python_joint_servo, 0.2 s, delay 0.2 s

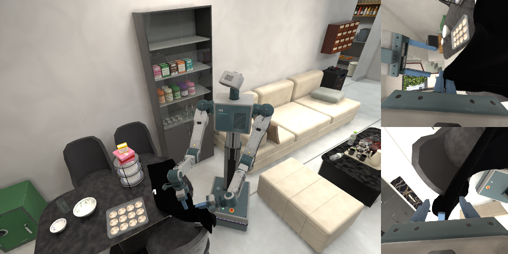R joints 54 1 62 17 -109 75, 775 -200 1128, 11 26 -96, -92 -33 -19, 70. L joints 45 -16 51 57 -69 -166, 770 -128 1103, 24 -92 -31, -7 30 -95, 3. Torso joints 915. Camera 1448 114 2162, -79 -28 -55, -28 96 -8
right.servo_j([0.948, 0.022, 1.077, 0.293, -1.898, 1.303])
right.gripper.move(0.070)
left.servo_j([0.777, -0.272, 0.893, 0.996, -1.210, -2.896])
left.gripper.move(0.003)
torso.move(0.915)

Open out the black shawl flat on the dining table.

right.servo_j([1.066, 0.011, 0.824, 0.328, -1.948, 1.423])
left.servo_j([0.776, -0.272, 0.897, 0.995, -1.212, -2.897])
left.gripper.move(0.000)
